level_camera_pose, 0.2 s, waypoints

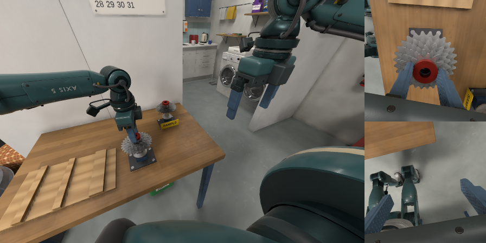R 174 168 271, 0 100 0, 91 0 42, 110. L -180 321 328, 0 100 0, -24 0 97, 38. Base. Camera 467, 0 62 79, 100 0 0
R544542318500600500591500542110 L455580332500600500476500597038 B500500500

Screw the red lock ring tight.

L455580332500600500505500600033
